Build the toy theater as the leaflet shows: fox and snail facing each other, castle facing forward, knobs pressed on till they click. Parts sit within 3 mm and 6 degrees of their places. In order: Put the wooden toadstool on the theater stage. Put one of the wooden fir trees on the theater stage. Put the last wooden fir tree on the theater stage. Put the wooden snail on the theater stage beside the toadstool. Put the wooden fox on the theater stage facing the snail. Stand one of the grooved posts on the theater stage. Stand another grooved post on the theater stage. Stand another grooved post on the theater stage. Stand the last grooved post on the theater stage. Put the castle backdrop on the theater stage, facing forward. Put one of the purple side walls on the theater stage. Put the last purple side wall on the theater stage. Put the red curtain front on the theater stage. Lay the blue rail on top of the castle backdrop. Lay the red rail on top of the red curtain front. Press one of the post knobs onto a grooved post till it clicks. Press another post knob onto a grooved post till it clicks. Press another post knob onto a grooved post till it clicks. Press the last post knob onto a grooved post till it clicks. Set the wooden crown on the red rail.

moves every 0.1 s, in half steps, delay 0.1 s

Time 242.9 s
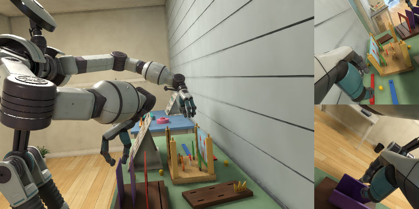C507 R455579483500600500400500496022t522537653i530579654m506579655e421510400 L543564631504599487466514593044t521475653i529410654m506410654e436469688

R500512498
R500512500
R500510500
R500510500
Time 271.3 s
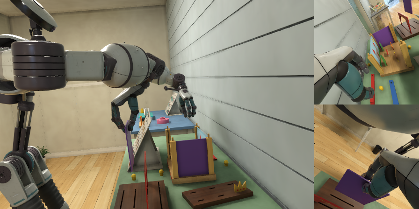C507 R467545484501600501400501496000t521548653i530567654m506568654e430489401 L543563631504599487466514593044t521475653i529410654m506410654e436469688

R538432517500510500500
R555446529500514502500e539468529
R563456536500518502500e543454535
R565462546500522500500
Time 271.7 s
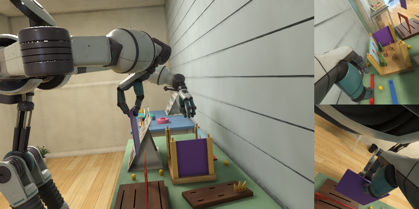C507 R475532488500600501400500504000t521548653i530567654m506568654e434481404 L543564631504599487466514593044t521475653i529410654m506410654e436469688

R559470553500524498500
R551486559500528500500e543490541
R552494563500530498500
R554498565500530498500
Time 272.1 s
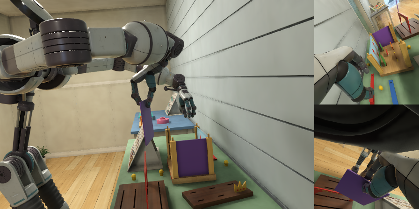C507 R487527499499600500402499522000t521548653i530567654m506568654e443476413 L543564631504599487466514593044t521475653i529410654m506410654e436469688

R554498565500530498500
R552502565502530500500e533498541
R550504565502530498500
R550502563502532498500
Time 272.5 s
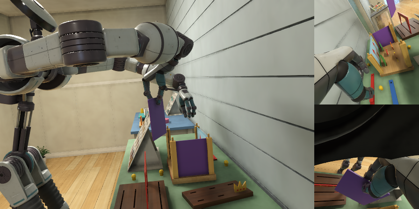C507 R498527512499600500409499541000t521548653i530567654m506568654e451476422 L543564631504599487466514593044t521475653i529410654m506410654e436469688

R550504563500532498500
R550502565500532498500
R550500565502530498500
R550498565502530498500
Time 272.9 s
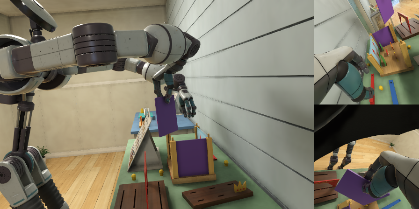C507 R508527525499600499420500560000t521548653i530567654m506568654e458476431 L543564631504599487466514593044t521475653i529410654m506410654e436469688

R552498567502530498500
R548500573500532498500
R544502575500532498500
R536504579500532498500e521498541
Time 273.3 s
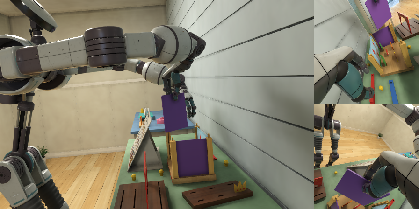C507 R518527539499600499435500576000t521548653i530567654m506568654e463477440 L543564631504599487466514593044t521475653i529410654m506410654e436469688

R528504581502530496500
R520504582502530496500
R516502578502530498500e513494534
R514502578502530498500
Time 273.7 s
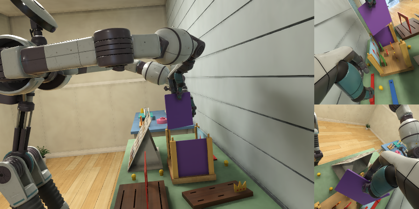C507 R523527555499600499452501588000t521548653i530567654m506568654e468477449 L543564631504599487466514593044t521475653i529410654m506410654e436469688

R512502576502528498500
R510506574502526498500e511496534
R508504568502524498500
R508500564502522498500t500512496
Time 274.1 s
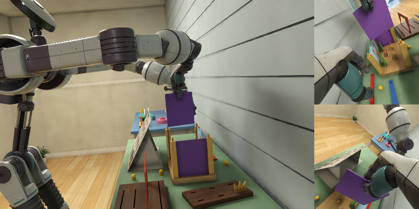C507 R526528570499600499470501595000t521548653i530567654m506568654e471475457 L543564631504599487466514593044t521475653i529410654m506410654e436469688

R505502558500520498500
R505502552500518498500e509488528
R505500548502518498500
R505504542502516498500
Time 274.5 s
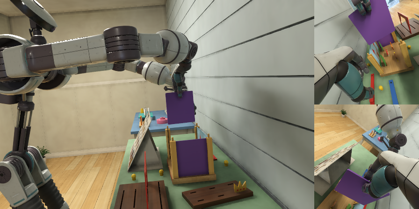C507 R528527581500600499483501599000t521548653i530567654m506568654e473473464 L543564631504599487466514593044t521475653i529410654m506410654e436469688

R503504536502514500500
R505502530500510500500
R505502524500508498500
R503502520500508498500e502490512
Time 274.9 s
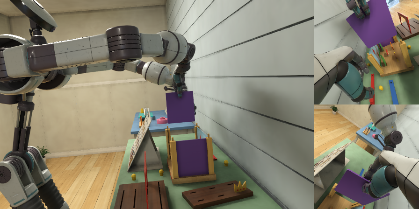C507 R528528588499600499492501600000t521548653i530567654m506568654e474472468 L543564631504599487466514593044t521475653i529410654m506410654e436469688

R500498516
R500498510
R500500504
hold
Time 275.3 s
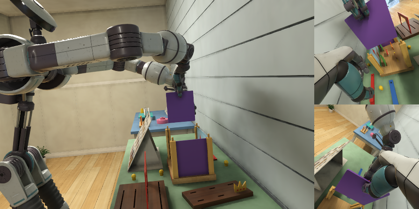C507 R529528591500600499495501600000t521548653i530567654m506568654e474471471 L543564631504599487466514593044t521475653i529410654m506410654e436469688

hold
hold
R500502498504502500500
R500506498508502500500
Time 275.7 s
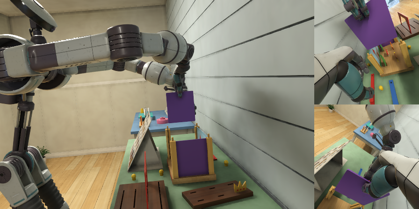C507 R529528591500600499495501600000t521548653i530567654m506568654e474471471 L543564631504599487466514593044t521475653i529410654m506410654e436469688

R502512496510502500500
R502514498508502500500
R502518498506502500500
R500518502
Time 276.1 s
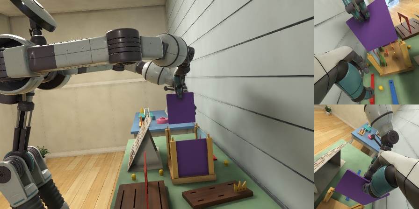C507 R529531591500600505497495600000t521548653i530567654m506568654e474474468 L543564631504599487466514593044t521475653i529410654m506410654e436469688

R500520500
R500518500e500502502
R500516498
R500510500
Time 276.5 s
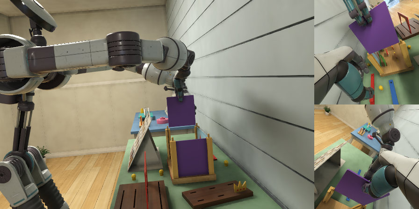C507 R529535591500600506497494600000t521548653i530567654m506568654e473477467 L543564631504599487466514593044t521475653i529410654m506410654e436469688

hold
hold
hold
R500500500
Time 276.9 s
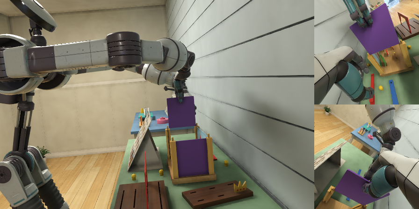C507 R529535591500600506497494600000t521548653i530567654m506568654e473477467 L543564631504599487466514593044t521475653i529410654m506410654e436469688

R498502498
R496502498498498500500
hold
R498502500
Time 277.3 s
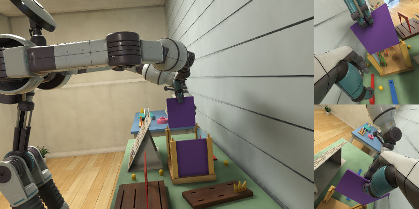C507 R529536591500600505496495600000t521548653i530567654m506568654e473477467 L543564631504599487466514593044t521475653i529410654m506410654e436469688

R500504500
R500504502
R502504502
R500504500
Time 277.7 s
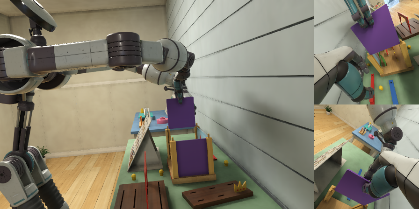C507 R529536591500600505496495600000t521548653i530567654m506568654e473477467 L543564631504599487466514593044t521475653i529410654m506410654e436469688

R500506500
R500500500
hold
hold
hold
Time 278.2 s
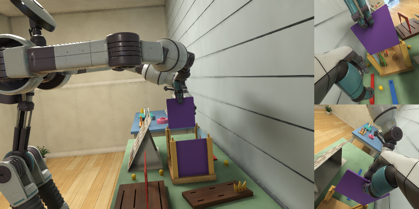C507 R529537591500600505496495600000t521548653i530567654m506568654e473477467 L543564631504599487466514593044t521475653i529410654m506410654e436469688

hold
hold
R500498500
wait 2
R502498500
hold
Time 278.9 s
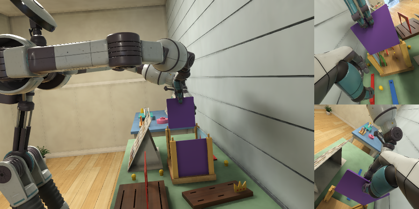C507 R529536591500600505496495600000t521548653i530567654m506568654e473477467 L543564631504599487466514593044t521475653i529410654m506410654e436469688

hold
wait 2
R500500502
hold
R500500502
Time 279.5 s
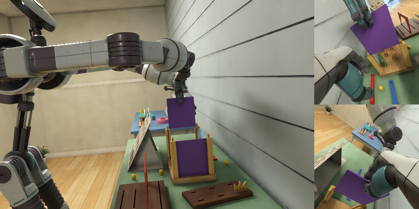C507 R529536591500600505496495600000t521548653i530567654m506568654e474477468 L543564631504599487466514593044t521475653i529410654m506410654e436469688

hold
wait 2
R498502500
Rt500512496m501495497
R498502500
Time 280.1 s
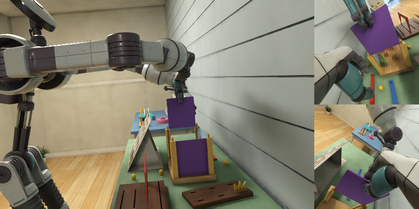C507 R529536591500600505496495600000t521548653i530567654m506568654e474477468 L543564631504599487466514593044t521475653i529410654m506410654e436469688

R500502500
R500504500
R502506500
hold
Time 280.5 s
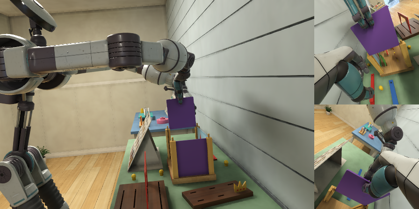C507 R529537591500600505496495600000t521548653i530567654m506568654e474478468 L543564631504599487466514593044t521475653i529410654m506410654e436469688

R500506500
R500506500
R500508500
R500498500
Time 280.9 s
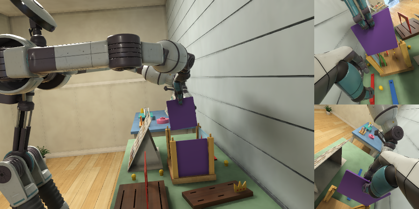C507 R529538591500600505496495600000t521548653i530567654m506567653e474478468 L543564631504599487466514593044t521475653i529410654m506410654e436469688

R502498500
hold
hold
hold
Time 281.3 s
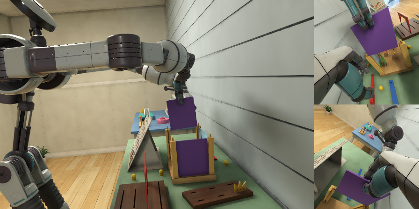C507 R529538591500600505496495600000t521548653i530567654m506568653e474479468 L543564631504599487466514593044t521475653i529410654m506410654e436469688

hold
R500498500
R500494500
R498490500
R498490500
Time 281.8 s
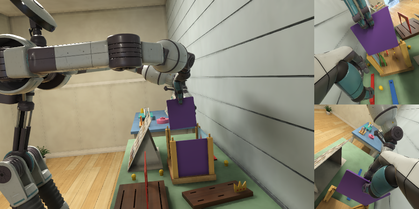C507 R529537591500600505496495600000t521548653i530567654m506568654e474478468 L543564631504599487466514593044t521475653i529410654m506410654e436469688

R498492500500500502500
R500494500500500504500
R500496500500500506500
R502498498500500506500
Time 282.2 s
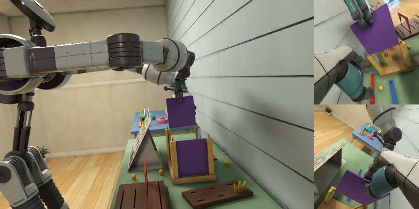C507 R529535591499600505496495600000t521548653i530567654m506568654e474478468 L543564631504599487466514593044t521475653i529410654m506410654e436469688

R502498498500500506500
R504498498498500506500
R502500500t501512496m500496499
R500504500500500504500
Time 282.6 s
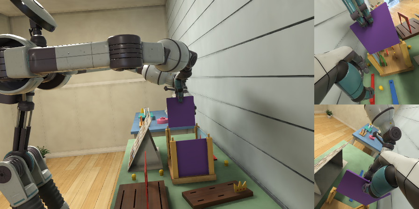C507 R529535591494600505497495600000t521548653i530567654m506568654e474479469 L543564631504599487466514593044t521475653i529410654m506410654e436469688

hold
hold
hold
R500498500500500498500
R500498502500500496500
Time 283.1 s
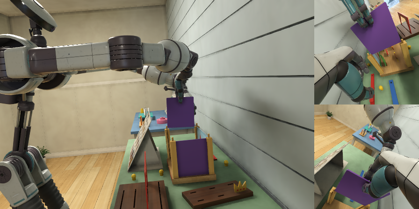C507 R529536591493600505497495600000t521548653i530567654m506568654e474479470 L543564631504599487466514593044t521475653i529410654m506410654e436469688

R500496502500500494500
R500498500502502494500
hold
R500502500
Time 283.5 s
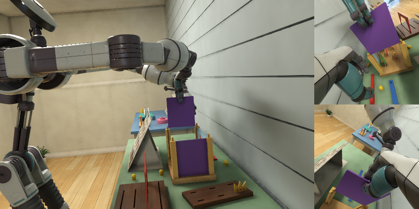C507 R529535591496600505497494600000t521548653i530567654m506568654e474479469 L543564631504599487466514593044t521475653i529410654m506410654e436469688

hold
hold
hold
R502502500
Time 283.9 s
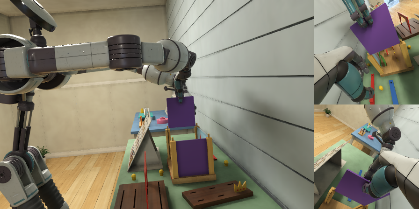C507 R529536591497600506497494600000t521548653i530567654m506568654e474479468 L543564631504599487466514593044t521475653i529410654m506410654e436469688

R502502498
R502502498500498500500
hold
hold
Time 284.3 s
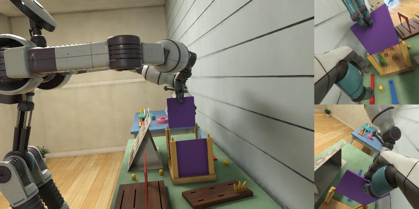C507 R529536591497600506497494600000t521548653i530567654m506568654e474479468 L543564631504599487466514593044t521475653i529410654m506410654e436469688

hold
R500502500
R498504500
R498504500
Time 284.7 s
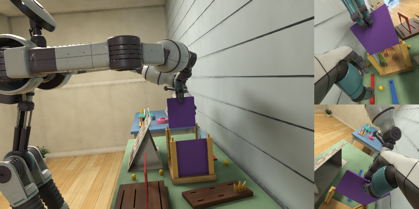C507 R529536591497600506497494600000t521548653i530567654m506568654e474479469 L543564631504599487466514593044t521475653i529410654m506410654e436469688

R500504500
hold
hold
hold
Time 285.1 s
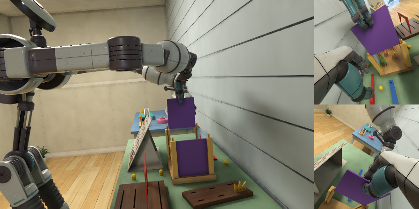C507 R529537591497600506497494600000t521548653i530567654m506568654e474480469 L543564631504599487466514593044t521475653i529410654m506410654e436469688

hold
R502500500500500502500
R504498500
R504498500500502502500
hold
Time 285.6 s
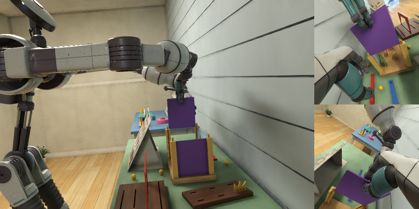C507 R530537591496600506497494600000t521548653i530567654m506568654e474480469 L543564631504599487466514593044t521475653i529410654m506410654e436469688

R500500500
hold
hold
R500502500
hold
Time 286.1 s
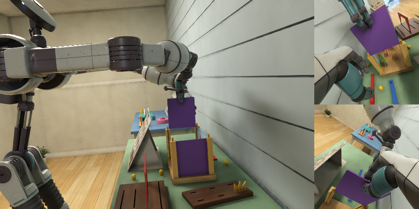C507 R530537591496600506497494600000t521548653i530567654m506568654e474480469 L543564631504599487466514593044t521475653i529410654m506410654e436469688

R498502500t502512496m500495497
R498502498
R498504498500500498500e500494498
R498506498
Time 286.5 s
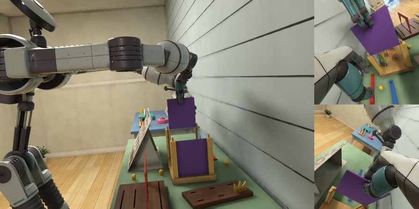C507 R530537591496600506497494600000t521548653i530567654m506568654e474480469 L543564631504599487466514593044t521475653i529410654m506410654e436469688

hold
hold
hold
hold
hold
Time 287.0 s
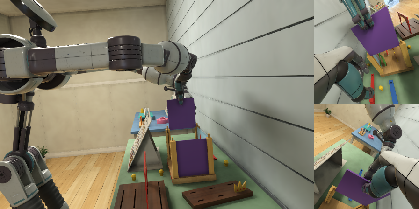C507 R529538591497600506497494600000t521548653i530567654m506568654e474480468 L543564631504599487466514593044t521475653i529410654m506410654e436469688

R498500500500498500500
R498504502
R498508502498498500500
R500510502
R500510502
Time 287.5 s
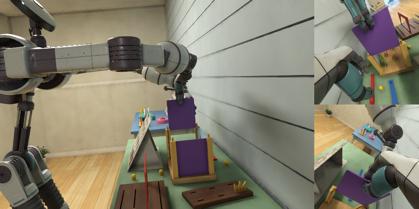C507 R529539591496600505496494600000t521548653i530567654m506568654e474480469 L543564631504599487466514593044t521475653i529410654m506410654e436469688

R500510502
R500512500
R502512500
R502512500
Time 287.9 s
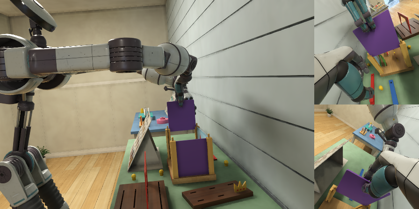C507 R529541591496600505496495600000t521548653i530567654m506568654e474481469 L543564631504599487466514593044t521475653i529410654m506410654e436469688

R500510500
R500512500
R500512500
R500512500
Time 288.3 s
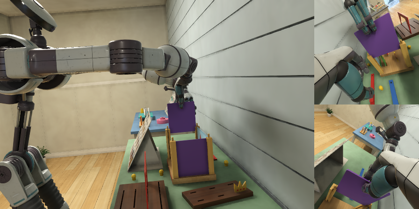C507 R529543591496600505496495600000t521548653i530567654m506568654e474483470 L543564631504599487466514593044t521475653i529410654m506410654e436469688

R498512500
R498512498e500502500
R498512498
R500510500
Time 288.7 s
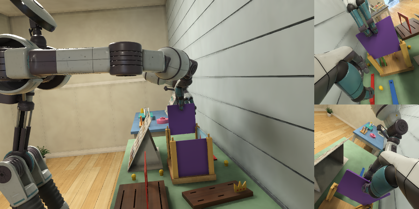C507 R529546591496600505496495600000t521548653i530567654m506568654e474484470 L543564631504599487466514593044t521475653i529410654m506410654e436469688

R500514500
R500510500
hold
hold
